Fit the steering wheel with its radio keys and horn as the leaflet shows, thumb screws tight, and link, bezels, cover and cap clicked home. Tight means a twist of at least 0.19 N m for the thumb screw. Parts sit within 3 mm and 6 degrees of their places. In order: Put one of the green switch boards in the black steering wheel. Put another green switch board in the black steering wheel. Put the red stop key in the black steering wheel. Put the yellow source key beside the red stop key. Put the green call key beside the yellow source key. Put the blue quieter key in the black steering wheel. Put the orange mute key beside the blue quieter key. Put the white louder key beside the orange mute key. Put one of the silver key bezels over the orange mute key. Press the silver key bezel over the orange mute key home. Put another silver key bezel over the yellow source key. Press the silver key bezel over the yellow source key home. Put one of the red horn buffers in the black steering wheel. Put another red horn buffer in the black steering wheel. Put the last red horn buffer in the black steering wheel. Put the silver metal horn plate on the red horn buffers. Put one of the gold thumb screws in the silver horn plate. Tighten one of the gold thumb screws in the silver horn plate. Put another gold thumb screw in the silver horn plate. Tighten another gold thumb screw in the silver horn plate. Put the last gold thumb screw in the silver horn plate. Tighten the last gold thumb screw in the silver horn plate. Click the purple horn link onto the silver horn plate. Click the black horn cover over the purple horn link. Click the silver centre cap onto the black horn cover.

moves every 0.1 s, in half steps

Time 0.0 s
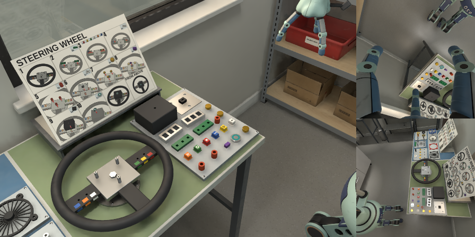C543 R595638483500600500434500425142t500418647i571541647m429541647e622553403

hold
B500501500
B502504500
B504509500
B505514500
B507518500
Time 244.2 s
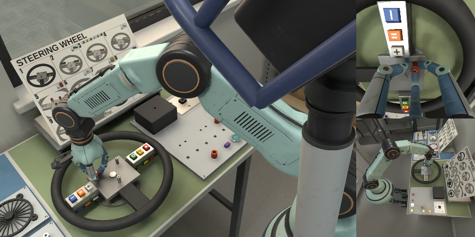C543 R428695398500600501477499597015t500483646i512506647m486507646e499588376

R500502500
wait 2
Rt500505498i496496498m505497498
Rt500502499i499499499m502499499
Rt500499500i501501500m499500500
Rt500497500i503502500m497501500
Rt500495500i504502500m495502500
Rt500492500i509505500m493504500
Rt500496500i507504500m495503500
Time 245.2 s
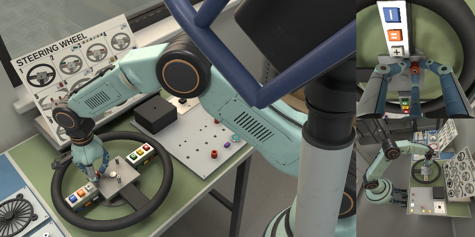C543 R428695398500600501477499597025t500478646i517509647m482510646e499588376

Ri504503500
hold
Rm500501500
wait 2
R500496500
R500490500
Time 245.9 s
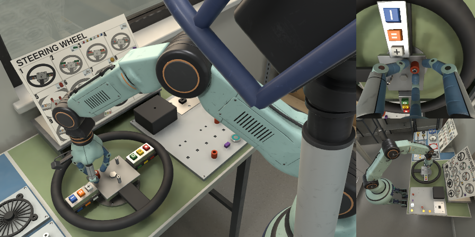C543 R427694398500600501477499597032t500476646i521512647m479512646e499588376

R500480500
R503472500
R517470503500502500500
R532476508500504500500
R556484516500508500500
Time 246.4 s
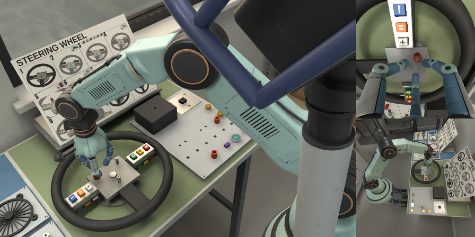C543 R432688399500600501479499598032t500476646i521512647m479512646e503583376

R576494523500512500500
R583500524500512500500
R583500524499512499500
R584500523499512499500
R584500523500512497500
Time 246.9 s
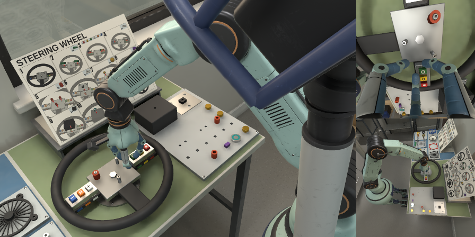C543 R455687406500600500490500599032t500476646i521512647m479512646e516572377

R585500524501512499500
R585502524500512500500
R584500523499512499500
R583500524500512497500
R583500524501514499500
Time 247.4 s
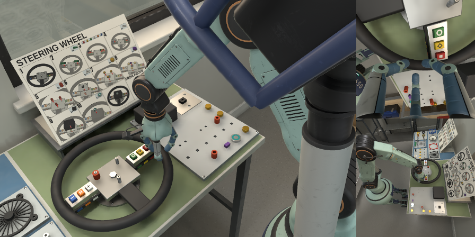C543 R478688412500600500502500600032t500476646i521512647m479512646e529564378

R584500523500512500500
R584500523499512499500
R583500524500512497500
R583500524501512499500
R583500524500512500500
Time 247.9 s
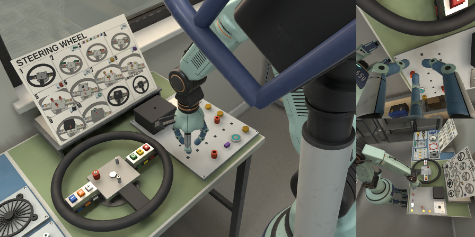C543 R501688418499600500513500599032t500476646i521512647m479512646e539559377

R581506523500512500500
R576514520500512497500
R556528516
R538540511
R524542505
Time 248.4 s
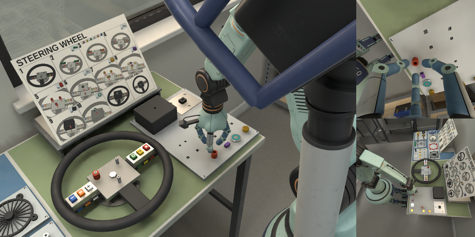C543 R516693423500600500519500598032t500476646i521512647m479512646e543559381

R517538503
R511526503
R507516502
R501506501
R500502500
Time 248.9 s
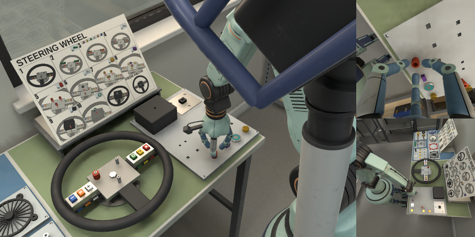C543 R519700423500600500519500598032t500476646i521512647m479512646e541562385

hold
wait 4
R500504500
R500508500
R500510500
R500512500
